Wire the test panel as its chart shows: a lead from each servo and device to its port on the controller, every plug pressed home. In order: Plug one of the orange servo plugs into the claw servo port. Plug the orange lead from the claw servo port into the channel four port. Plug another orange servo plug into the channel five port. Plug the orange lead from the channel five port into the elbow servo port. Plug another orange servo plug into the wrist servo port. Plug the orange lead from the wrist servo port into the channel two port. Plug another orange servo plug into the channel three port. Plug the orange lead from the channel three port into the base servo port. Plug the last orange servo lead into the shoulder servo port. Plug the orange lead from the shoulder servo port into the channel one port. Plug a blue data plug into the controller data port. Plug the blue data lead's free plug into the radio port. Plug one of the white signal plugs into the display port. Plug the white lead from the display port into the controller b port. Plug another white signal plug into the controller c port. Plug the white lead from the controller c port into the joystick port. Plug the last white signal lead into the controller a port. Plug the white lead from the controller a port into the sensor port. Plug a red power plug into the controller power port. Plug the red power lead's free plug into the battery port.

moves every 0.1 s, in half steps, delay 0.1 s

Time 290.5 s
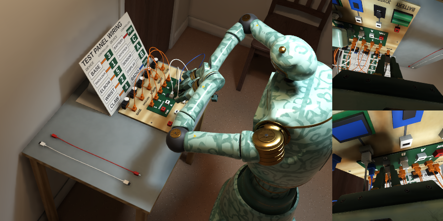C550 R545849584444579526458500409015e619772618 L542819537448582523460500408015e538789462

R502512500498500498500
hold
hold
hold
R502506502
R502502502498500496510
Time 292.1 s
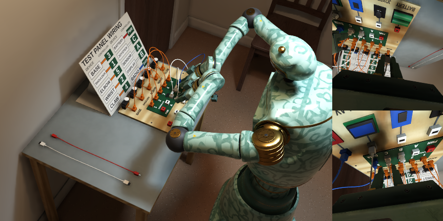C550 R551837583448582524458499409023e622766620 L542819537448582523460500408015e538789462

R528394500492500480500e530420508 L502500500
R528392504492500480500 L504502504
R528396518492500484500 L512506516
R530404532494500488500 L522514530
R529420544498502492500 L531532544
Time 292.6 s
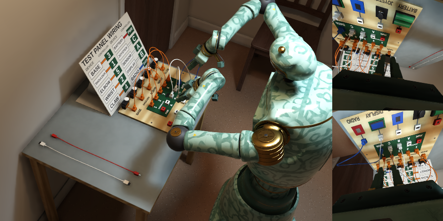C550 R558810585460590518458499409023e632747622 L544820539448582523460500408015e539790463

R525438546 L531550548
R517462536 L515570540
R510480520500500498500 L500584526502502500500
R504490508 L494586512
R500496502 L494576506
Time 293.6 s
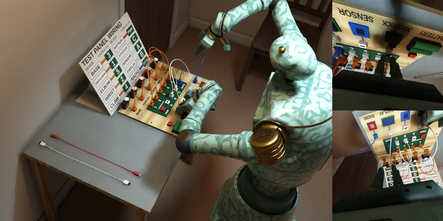C550 R563799594463591517458500409023e643743625 L547848549448582523460500408015e549804470

hold
hold
hold
hold
L500508498
L498516498
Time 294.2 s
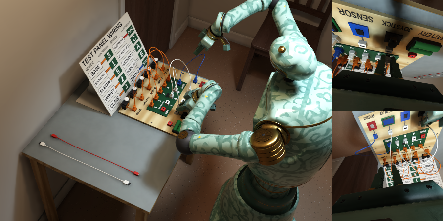C550 R563799594463591517458500409023e643743625 L547848549448582523460500408015e548804469

L498516498
L500510498
L502508500
L502510500
L502512498
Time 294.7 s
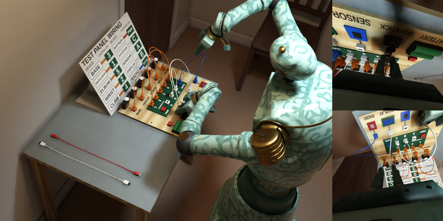C550 R563798594463591517458500409023e643743625 L547851549448582523460500408015e549805469

L500516498
L500518498
L500516498498500498500
hold
L500512498
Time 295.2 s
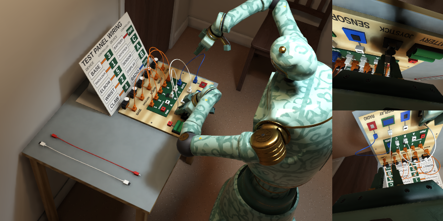C550 R563798594463591517458500409023e643743625 L547853549447581524460500409015e550806469

hold
hold
L502506498
L502502500498500496510
L502500500498500498508
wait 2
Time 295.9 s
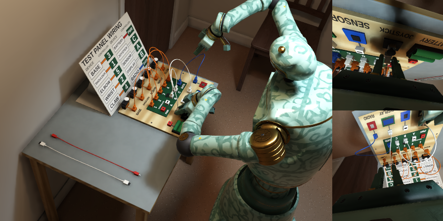C550 R563799594463591517458500409023e643743625 L547853549448582523459500409023e550806469

L500496500
L506488496
L514474494
L522448490e494488504
L526422488502500502500e490480508
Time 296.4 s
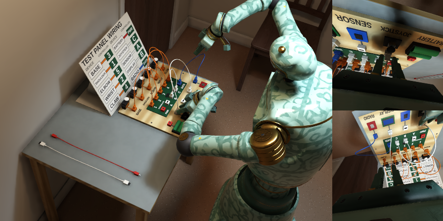C550 R563799594463591517458500409023e643743625 L549849548448582523459500409023e550806469

L522400490502500506500e488472514
L516386492502500508500e486460522
L512378496504502508500e476430528
L510376498504502510500e460374529
L508384496502500510500e458336525
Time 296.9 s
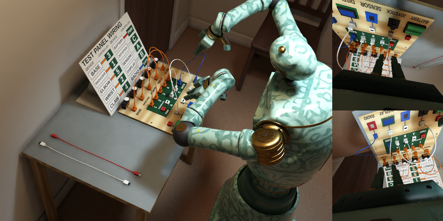C550 R563799594463591517458500409023e643743625 L553820546444578527458501409023e545795473

L508394494502500508500e474330518
L506420494502500504500e490368508
L504446496e500410502
L502474498500498502500
hold
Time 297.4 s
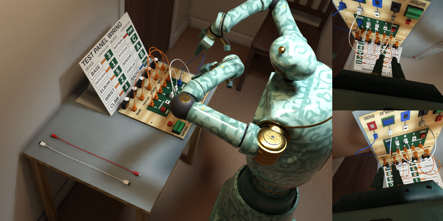C550 R563798594463591517458500409023e643743625 L555799546440574529457500410023e539760476

L500498498500500500500
hold
hold
L502500500
B501500501
B503500503
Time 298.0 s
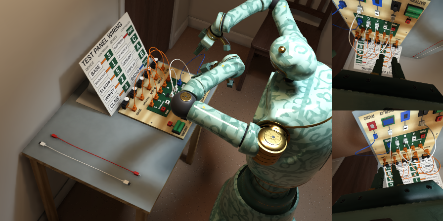C550 R563799594463591517458500409023e643743625 L555798545439574528458500409023e539758476

B505501506
B507502509
B509503512
B511503514
B513503516
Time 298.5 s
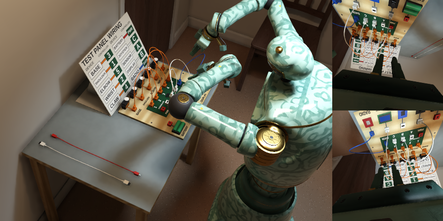C550 R557798592462591516460500408023e637743625 L550799543438574527460500408023e537758474

B515504518
B517505520
B518505522
B519505524
B521506526
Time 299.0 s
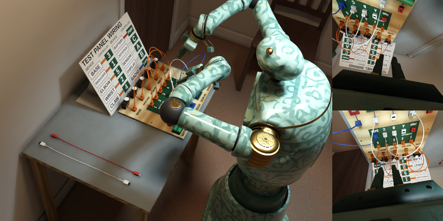C550 R541799586462591514467500406023e618743624 L538799537437574523467500406023e529758467

B522506527
B523506529
B524507530
B525507531
B525507531
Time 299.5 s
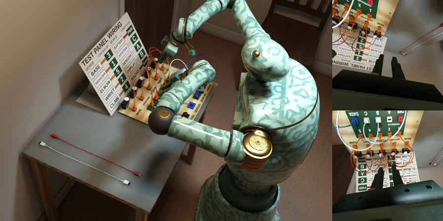C550 R520799575460591510477500403023e592743621 L521799526435574516477500403023e520758455

B525507531
B526507531
B526507532
B525508531
B525508531
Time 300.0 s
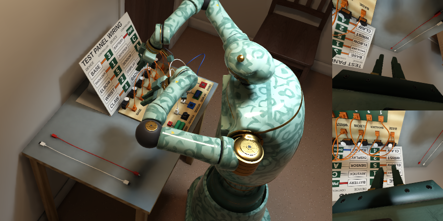C550 R496799560459591505488500401023e562743615 L503799512433574508488500401023e510758441

B524507530
B523506529
B523506528
B522506527
B521506525
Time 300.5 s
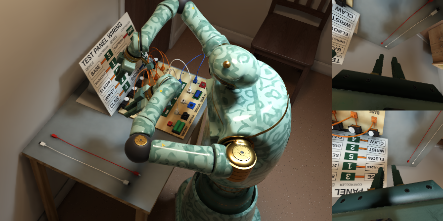C550 R475799544459591500500500400023e535743605 L488799496433574501499500400023e502758427

B519505524
B518505522
B516504520
B514504518
B512504515
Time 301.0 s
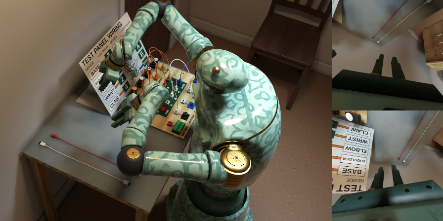C550 R460799529459591497508500400023e515743595 L477799483433574495508500400023e498758415

B511503512
B509502511
B507501509
B504501505
B502501502
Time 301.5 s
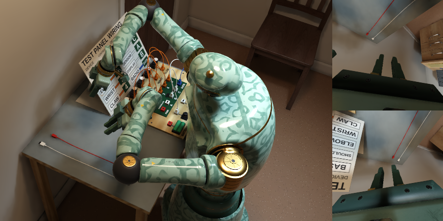C550 R453799521460591495513500401023e505743590 L472799475433574492512500401023e496758409

hold
hold
R502500498 L500500498498502500500
R508504490500502494500 L490504490492510500500
R516510476502506488500 L478510478482524500500
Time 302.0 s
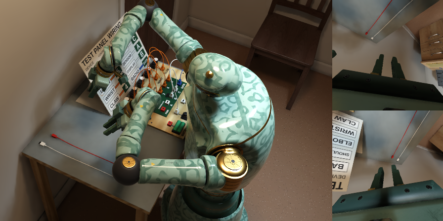C550 R453799520459591495513500401023e504743589 L472799475433574492512500401023e495758408

R527522454502512478500 L457520459466544499500
R537532437502516468500 L441526443452562499500
R543536427503518462500 L431532433444570501500
R545536425501520460500 L427534429440574505500e533548416
R547538423499520458500 L425536429436578507500
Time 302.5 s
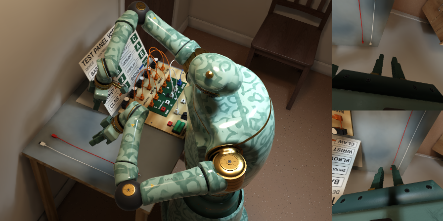C550 R460805507481598500502500400023e494739574 L459805463431572497469468411023e499775393

R549540421497520458500 L423534429434580507500
R549540421495520460500 L425534435434578509500
R549540423493520460500 L429534443434578511500
R547538425491520460500 L437536459434578513500
R545538427491520462500 L442534475434578517500
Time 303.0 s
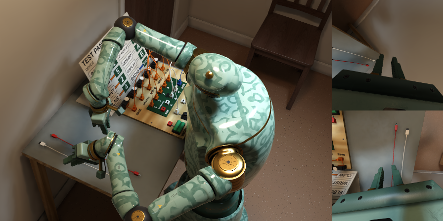C550 R473816486519598497483501402023e483743554 L439815446427568507432429482023e507777375

R545538429489520464500 L446534483434576519500
R545538429487520464500 L450534487434576519500e496476500
R543538431487518464500 L450534489434574521500e492474506
R543544433485518466500e494590474 L450534491434574525500e488476514
R537556447484514468500e502616486 L454534499434572527500
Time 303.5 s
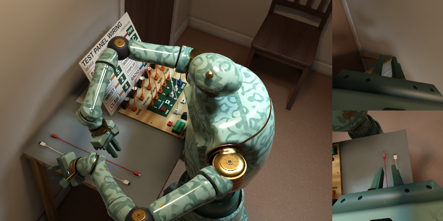C550 R485826466550585482466501406023e479758542 L424825441425563520463436567023e507773374

R531572460486510470500e514632488 L458534507434572529500
R522584474486506472500e524628486 L462532515438568529500
R518588484488504476500e532616482 L468530518442562529500
R512572494490502484500e530586484 L478520516456546523500
R508550498494500490500e526560486 L486512512470532516500
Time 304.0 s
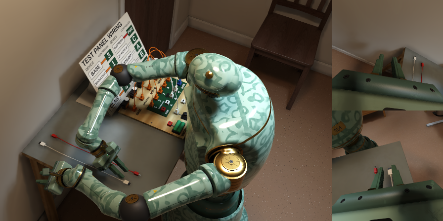C550 R491845456570565469458501409023e483789536 L413835443425558532529485594023e502769382

R502524500 L494504506486516508500
R502508500
hold
R500500502500500500500
hold
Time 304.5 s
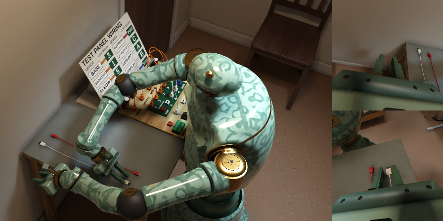C550 R492851455572560467458500409023e486797534 L411837444426557536544500590023e501768386

hold
R504504498
R506510498
R504514500500498500500
R502514500
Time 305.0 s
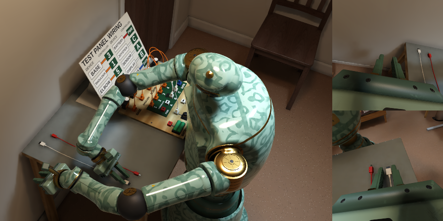C550 R493853455573560467458500409023e487798534 L411837445426557536543500590023e501768386

R502512500
R502512500
R500510500
R500506500
hold
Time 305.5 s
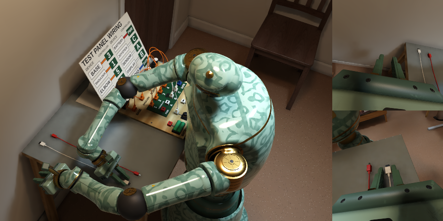C550 R493856455573560467459500409023e487800532 L411837445426557536543500590023e501768386

R500504500
R500504500500500502477 L500500500
hold
hold
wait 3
R504500500504500506500 L502498504
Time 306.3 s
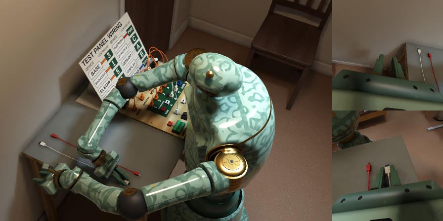C550 R493856455573560467459500409015e488800532 L411837445426557536543500590023e501768386

R510496496508500516500 L504498508
R520488492512500526500 L508498514
R526480488513500536500 L512500520
R528476488509500540500 L514504532
R528480488503500540500 L515508546
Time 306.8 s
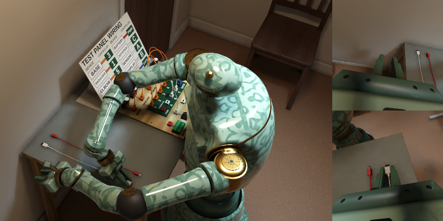C550 R496854453561575473459500409015e485794535 L412837447426557536543500590023e501769386

R528486490497500534500 L517512558
R528488492492496530500 L519516566
R528490492492494528500 L521518570
R528492492494494528500 L521518574
R528490490496494526500 L521520572
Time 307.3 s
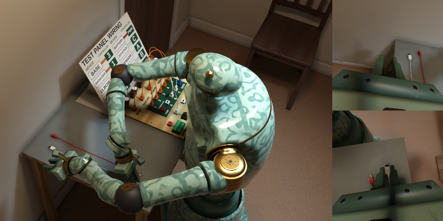C550 R504851451534590472463486408015e482787537 L417840463426557536543500590023e499774394

R530490490498494524500 L521518574
R528490492502492524500 L521518572
R528492492506492522500 L521520570
R524494494506492518500 L519528560
R518496496506494514500 L515536548
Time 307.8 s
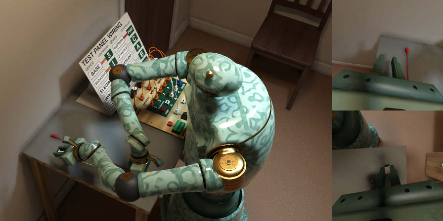C550 R511849449515595474473478406015e481782530 L422846482426558535543500590023e497781408

R512496496504496508500 L510536530
L504528514
L502516502
L502506500
hold
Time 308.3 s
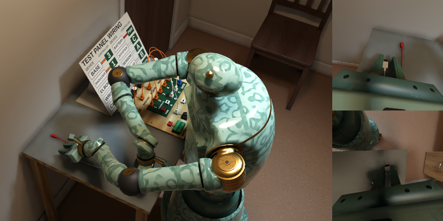C550 R514848448509597477478479405015e481780526 L424854489426558535543500590023e499788416

hold
hold
R502500500
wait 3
L506502496500494502500
L512504494500490502500
L510504494
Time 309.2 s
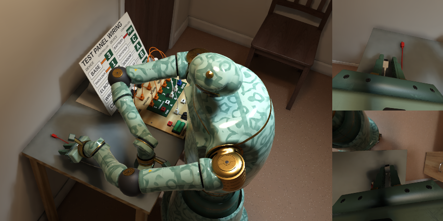C550 R514849448509597477478479405015e481780526 L425854489426557534542500591023e499789415

L504506498
L502510500
L502512500
L500512500
L500510500
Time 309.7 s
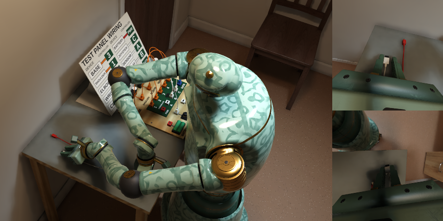C550 R514849448509597477478479405015e481780526 L426857488424557532539500592023e500791415

L502510500
L502508502
hold
L502506500500500498500
L502506500500500498477
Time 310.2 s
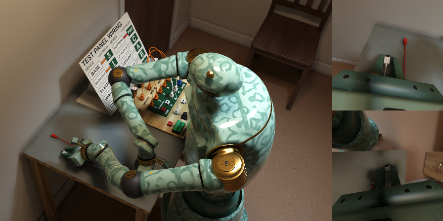C550 R514848448509597477478479405015e481780526 L426858488424557532539500592023e501792416

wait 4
R500500500
hold
hold
hold
R496488510502500502500 L506492490
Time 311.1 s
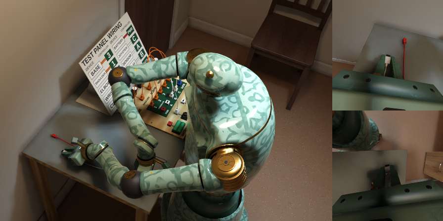C550 R514849448509597477478479405015e481780526 L426858489424557533539499592015e501792416

R492474524504500502500 L510476480500498496500
R483456544508500502500 L513450460508490490500
R475444562512500504500 L515434440520482484500
R469440574516500506500 L509430418534472479500
R465444579518500506500 L501432404544462473500
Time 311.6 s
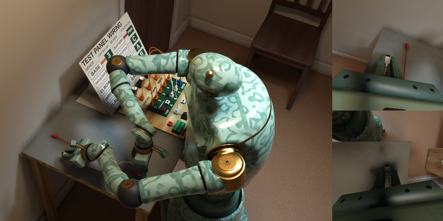C550 R509839459506598483478484404015e479771532 L429848478426560531530487595015e499786404

R463446581518500506500 L496434398548456471500
R463448581518500506500 L497436400550452469500
R461450569520498506500 L501438408552446471500
R457454553522496506500e510450524 L507442418554442473500
R454458529520492510500 L517450438554436475500e527492452
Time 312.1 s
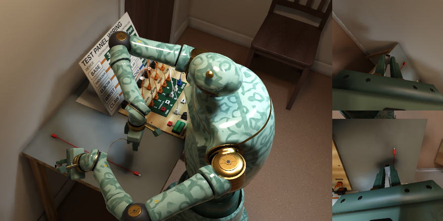C550 R500825479500600498480498402015e480753546 L428831453430566528480444581015e505779380

R450464509520490512500 L527456456556430477500e521502466
R446466499518488516500 L533458466558426481500e518510476
R446468493516488518500 L532462468558424483500
R448468493512488520500 L532460472558424485500
R448470493510486522500 L534462473558426487500
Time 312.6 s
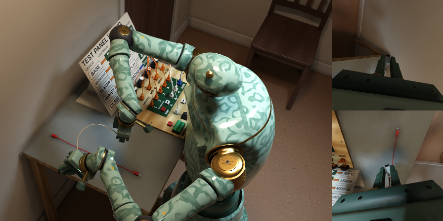C550 R486816480487598513489512401015e481743542 L436820442429568517434427514015e511780370

R448468493506486524500 L534460473560426489500
R448468493502486526500 L532460470560424491500e508502490
R448468493498484526500 L534460471560422493500e504498492
R448468493496484526500 L534462473560424495500e504500494
R448468493492484526500 L532462472560422497500e502498496
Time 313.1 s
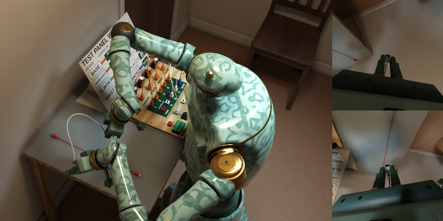C550 R472808479464592512499513401015e483738541 L445809434428569504446448434015e514782367

R448468493488484526500 L532460470560422501500
R452470493486484522500 L532462472556428503500
R456472495486486520500 L530466476550434503500
R466478495488488516500 L522474482538448503500
R478486498490492510500e500520526 L514482488526466502500
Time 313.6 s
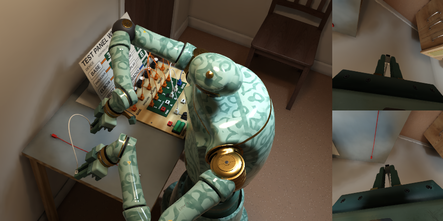C550 R459800477445584496511503401015e483740549 L453800427429570492503492400015e515781366

Re498518514 L506490494512484502500
R498498500 L502496498504494500500
hold
hold
hold
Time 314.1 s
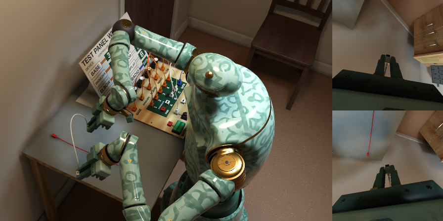C550 R456799477443582492514500401015e483743553 L454799426430571490514500401015e515779366

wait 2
B495498495
B486493485
B476489473
B467485463
B459481454
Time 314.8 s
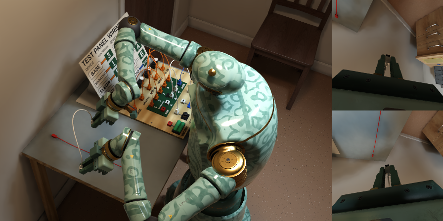C550 R461799485443582495509500400015e491743560 L456799435430571493510500400015e515780372

B451478446
B446477440
B442476436
B440475435
B439474433
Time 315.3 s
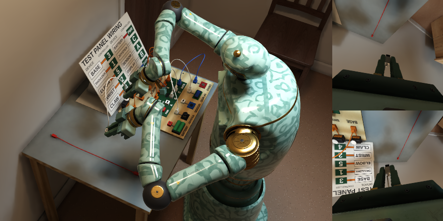C550 R491799525443582506489500401015e535743592 L476799477430571507490500401015e520779403

B442475436
B445476439
B451478446
B457481453
B466485462
